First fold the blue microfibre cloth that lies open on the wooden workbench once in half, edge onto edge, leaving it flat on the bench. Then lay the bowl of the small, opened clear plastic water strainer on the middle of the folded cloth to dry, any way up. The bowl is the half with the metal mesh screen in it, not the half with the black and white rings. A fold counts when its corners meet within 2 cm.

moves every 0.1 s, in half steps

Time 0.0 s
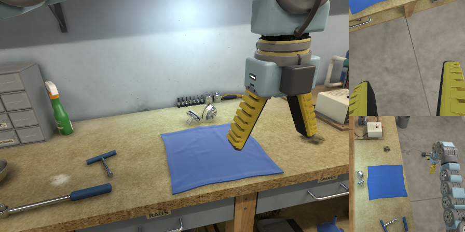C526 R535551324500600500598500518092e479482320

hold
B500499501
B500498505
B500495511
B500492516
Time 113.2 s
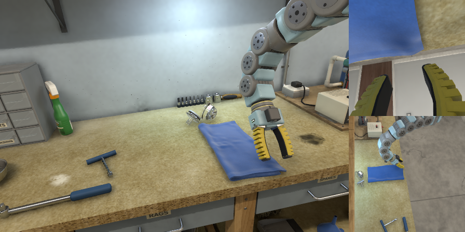C526 R563597373507570429598510520050e579507390

R470498496 B489490500
R472500494 B489491500
R472502494 B489491500
R474500496 B489492500
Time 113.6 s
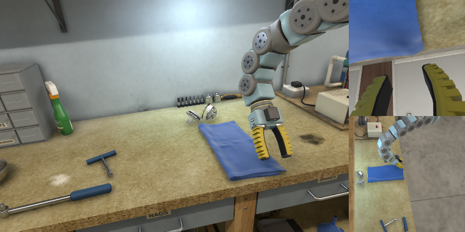C526 R563597373507570429598510520050e582510389

R476500494 B490492500
R476500494 B491491500
R476500496 B490492500
R478502494 B490493500
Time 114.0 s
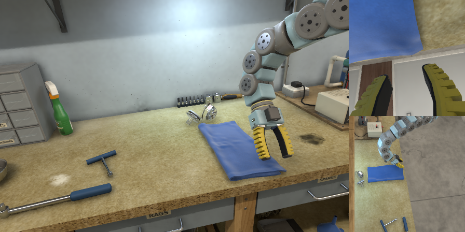C526 R563597373508570429598509520050e585512388

R476500496 B491493500
R478498498 B492493500
R480502494 B492493500
R482502494 B492494500
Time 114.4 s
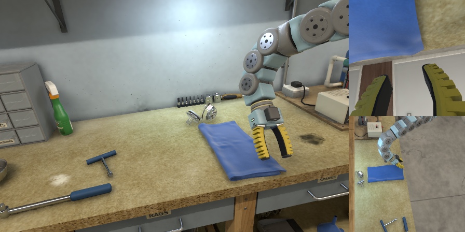C526 R563597373507570429598510520050e588514388

R484502494 B493494500
R482498498 B493494500
R484500498 B493495500
R484502494 B494495500
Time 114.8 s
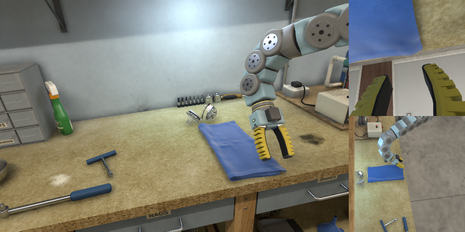C526 R563597373507570429598510520050e591517387

R484500498 B495495500
R486500500 B495495500
R486500498 B495496501
R490500496 B495497501
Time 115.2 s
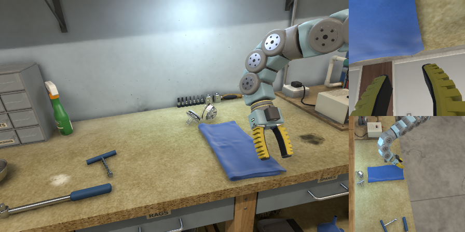C526 R563597373507570429598510520050e593520387

R492502496 B496497500
R492500498 B497497499
R494500500 B497497500
R492498500 B497498500
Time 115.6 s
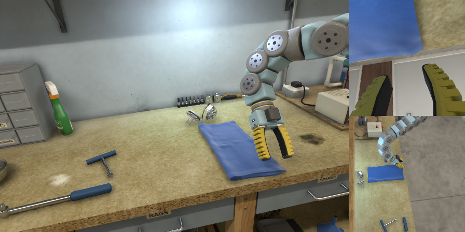C526 R563597373507570429598510520050e595522388

R494500500 B498498500
hold
R496500500 B499499500
hold
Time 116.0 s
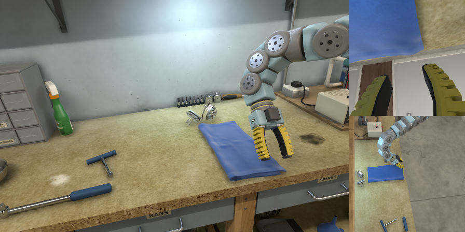C526 R563597373507570429598510520050e596523388

hold
hold
hold
hold
R494500502504504500500e486470498
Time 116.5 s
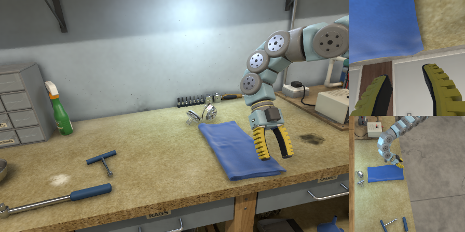C526 R563597373507570429598510519050e597523388

R490502498510506502500
R486498496514504502500
R488498496516504500500
R488502498518508502500
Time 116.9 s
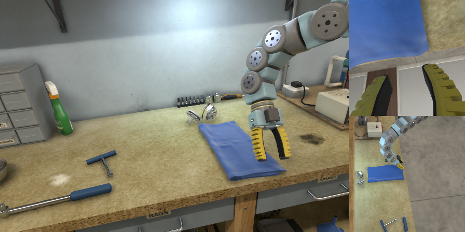C526 R561598373504575434598509516050e592511386

R486502496518508502500
R486502496520508502500
R482500496522510502500
R484500496522510502500e490456474
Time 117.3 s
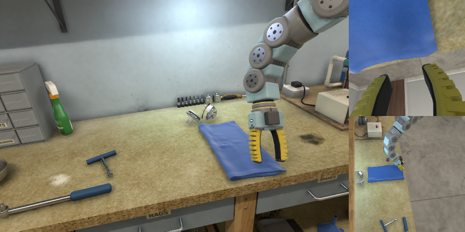C526 R558598372498584445599509511050e589500383

R486502496522510502500
R486506494522510502500e496472466
R490508494522510502500
R484504492522510502500e500478466
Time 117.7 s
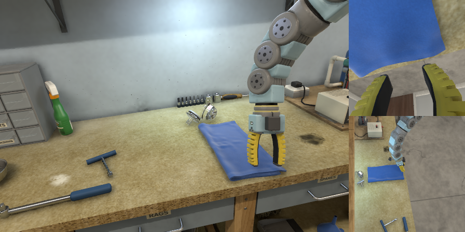C526 R555600370493591459599509505050e588494376

R486504496520512500500e500486462
R488510492518512500500e498494462
R488508498518512500500e498496462
R490514494518510500500
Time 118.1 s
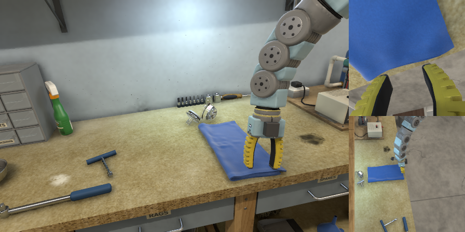C526 R552601369489596475599510496050e588492368

R492514494516510498500e496504468
R492510496514508500500e500510462
R496510494510506500500e502512460
R500506498508504500500
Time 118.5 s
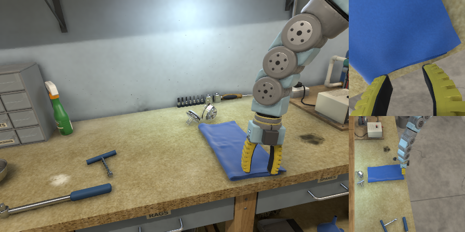C526 R550603368488598485599511492050e587494361

R504504500504502498500
hold
hold
hold
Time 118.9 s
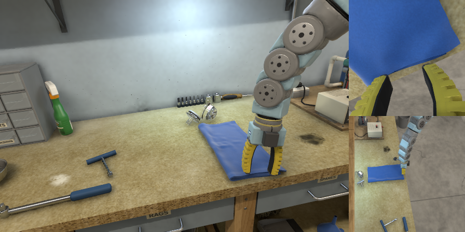C526 R550604368489599487599510490050e587494360

hold
R500504498
R500508498e502512490
R500510500
R500512498e500514486
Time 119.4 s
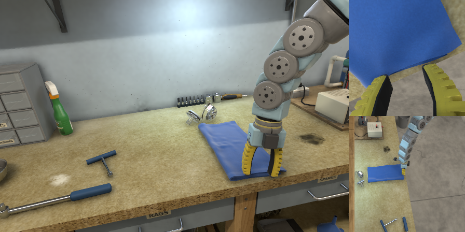C526 R550606367489599487599510490050e587496358

R498508500
R500508498e500512484
R500506502
R500506500e500512486
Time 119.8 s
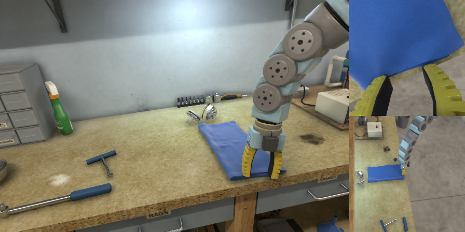C526 R550607367489598487599510490050e587499356

hold
R502504498
hold
hold
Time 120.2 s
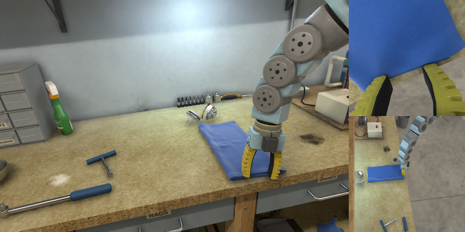C526 R550608367489599487599510490050e587500355

hold
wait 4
R502502498500500502500
R500502498500500504503
R498500500500498502500
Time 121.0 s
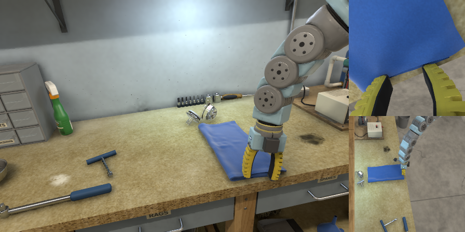C526 R550608367487598487599511491051e588500355

R496500502500496498507
R494500500500496498500
R494502498500496498503
R494502498500496498500
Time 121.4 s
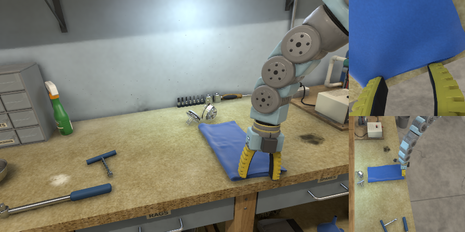C526 R549608367489599487599510493063e586500355

R496500498500496498500
R496500498
hold
R500500500
hold
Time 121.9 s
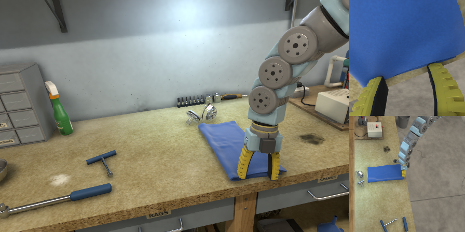C526 R548608367490599487599509495063e585500354

hold
R500502500502500498500
R500502500506500498500
R500502500506500498500
R500502498506500498503
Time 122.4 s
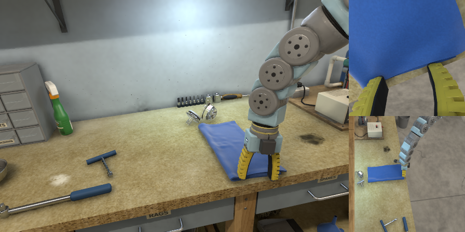C526 R548608367492599490600508495063e584501352

R498502500504498498500
R496502498502498498500
R496502500502498498500
R496502498
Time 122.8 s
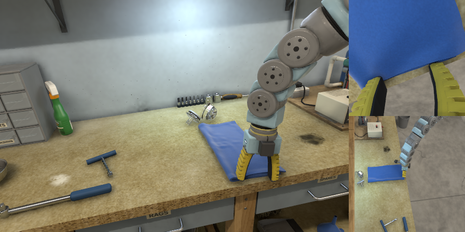C526 R548609366493599491600507496066e583501350

R498502500500498500500
hold
R500500500500500500505
R500500500
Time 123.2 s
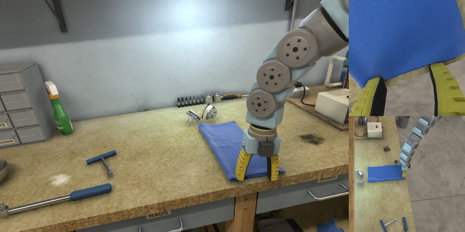C526 R548609366493599492600506498066e583501350

hold
R500500502500500500496
R500500500
hold
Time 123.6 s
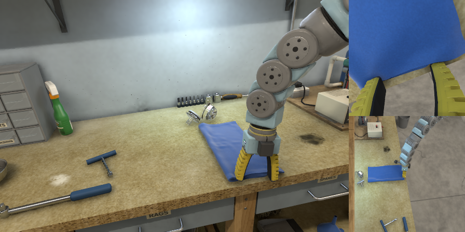C526 R547609366493599492600507497069e583501350

hold
hold
R500496502500500502500
R500492502500500504500
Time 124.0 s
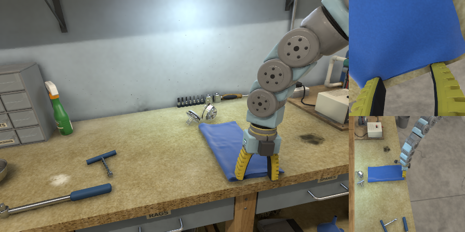C526 R548608367492599492600508497069e583501350

R500492500500500504500
R500494498500498504490
R506496502500498506500
R512498504498500506487
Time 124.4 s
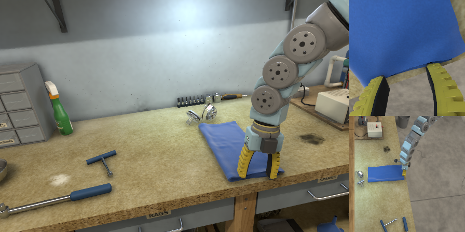C526 R548607367488599492599512498054e586499352

R514500506500502504500
R512500508500502504500
R504500506500496502500e504494518
R498500506500492498500
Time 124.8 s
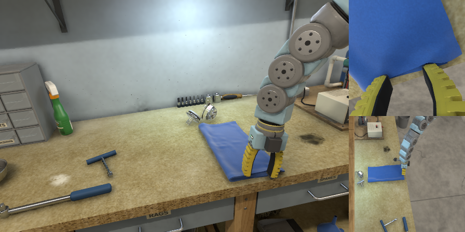C526 R550607368486599492599514499050e589498355

R498502506500494496500
R500504504500500494500
R500504500500500494500
R500506498500500494500
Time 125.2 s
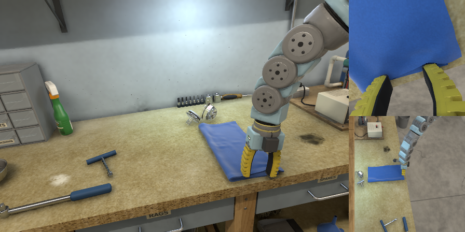C526 R550608369491599491600509501050e586499354

hold
hold
hold
R500504500500500496500
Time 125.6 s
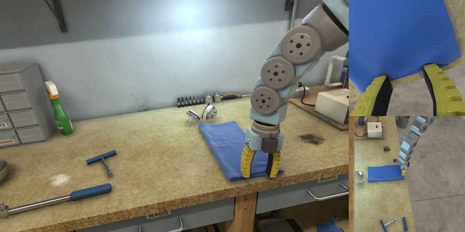C526 R550608369492599491600508501050e585499354

R500504500500500494503e488514484
R498502498500498496500
R496502498
R496502502500498500500
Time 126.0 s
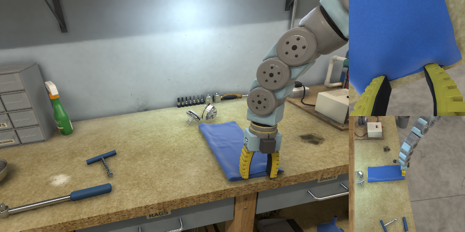C526 R549608369495599491600505502054e583501351

R496502500500498500506
R494502500500498500500
R496502498500498498500
hold
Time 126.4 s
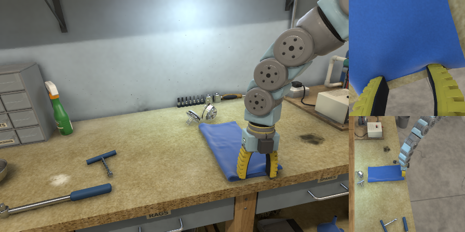C526 R548608368496600491600504503061e582501351

R500502498500498500500
hold
hold
hold
R498502500500500500503
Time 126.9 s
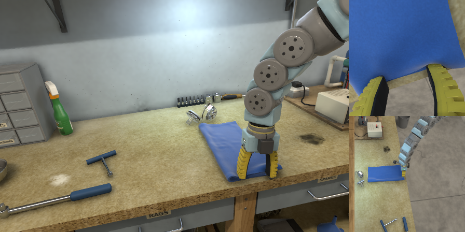C526 R548608368496600491600504504061e582501351

hold
R498502498500498500500
hold
hold
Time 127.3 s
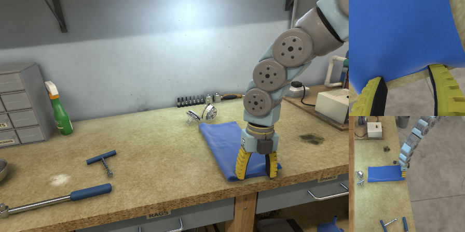C526 R548608368496600491600504505064e582502351

hold
R500496502500500504500
R502492500500500508500
R502490498498500508500
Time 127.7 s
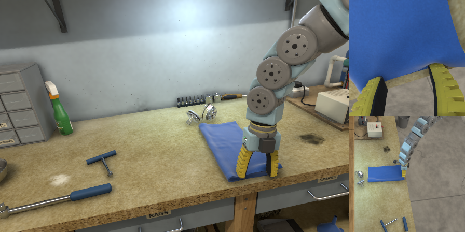C526 R548607368493599491600508505065e583500352

R498488496
R500482492500500502500
R502480488500500500504
R506484496494498498500
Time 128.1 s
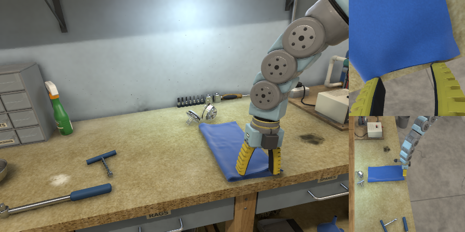C526 R548604366491599490599509505070e586497352

R512486506488496496500
R518482512486494494500
R522480514484492494505
R526482516480492492500
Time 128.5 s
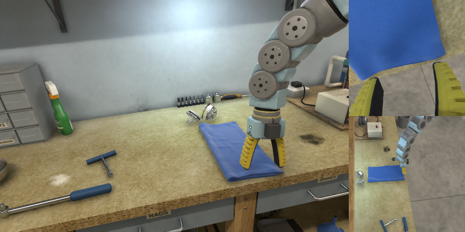C526 R553600369496598479599506509075e587494358

R526482516480492492506
R528484514482490490500e502514520
R528486512484490490504e500526506
R526490508486490492500
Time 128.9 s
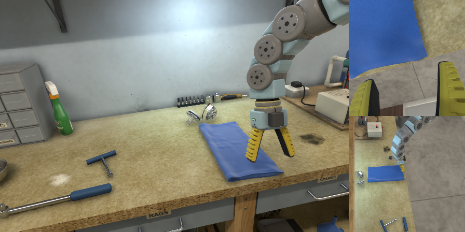C526 R558597372503595468599502514084e588497363

R518490510488492494500
R512496506
R506498502498498498500
R500500500
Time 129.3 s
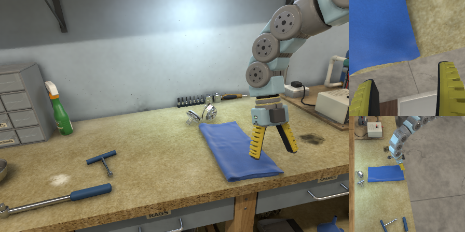C526 R561595373507593463598500518084e588498366

hold
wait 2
R498498500
hold
hold
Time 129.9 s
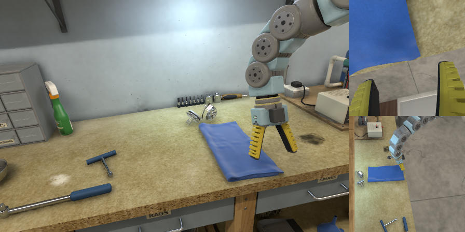C526 R561595373507593463598500518084e587498366

hold
B502502497
B509508488
B518516476
B528524464
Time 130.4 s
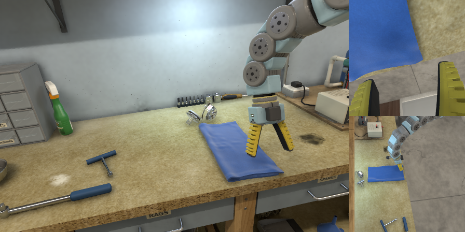C526 R559595377505593463599500515084e585498369

B535530454
B539537446
B541543441
B542547439
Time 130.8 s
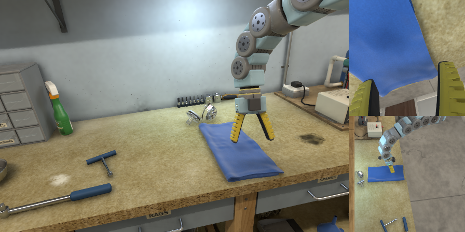C526 R551595395499593463600500499084e576498383

B539548439
B534546443
B529542449
B522536457
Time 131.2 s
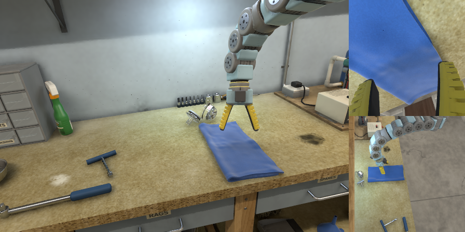C526 R546595412493593463598500481084e568498395

B515528467
B509517480
B504507492
hold
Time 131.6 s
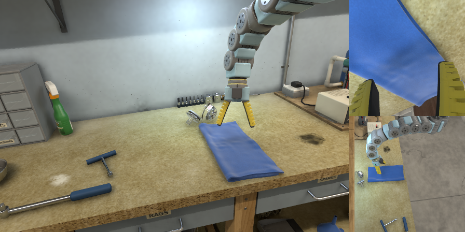C526 R546595417490593464597500474084e567498399

hold
hold
hold
hold
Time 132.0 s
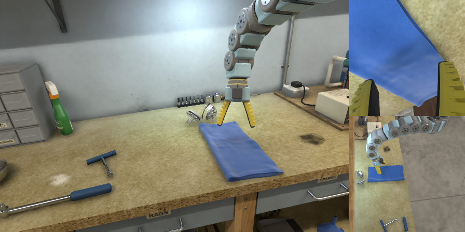C526 R546595417490593464597500474084e567498399

R499496507504494503500
R499492516509490505500
R499490521511488508500
R501492522511486508500
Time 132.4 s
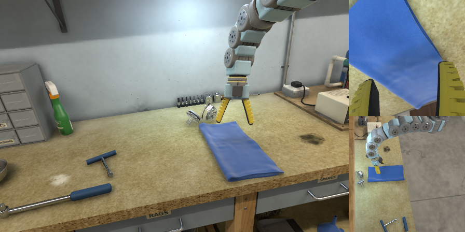C526 R545593421489594469598506482084e567496399

R503490525515484508500
R499486527516482510500
R496484529516480510500
R497488530516480510500
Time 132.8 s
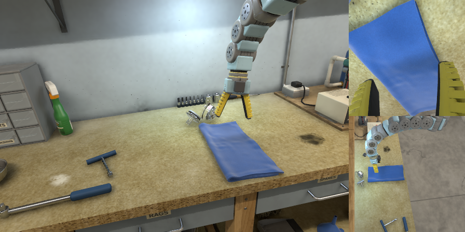C526 R545591427485597479599514498084e570491400

R499490531517478512500
R500488533519478513500
R496488535519478513500e515492495
R494492534519476513500e508504489
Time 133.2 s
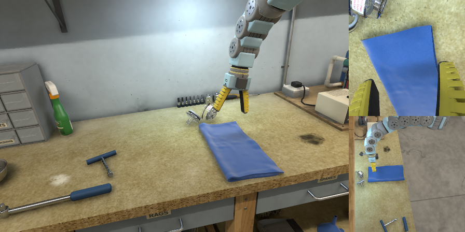C526 R545588433480597488596522515084e574488400

R496498533519476513500e510506493
R495498537521478512500
R493498536521478512500e517502503
R493496536520476515500e520506504
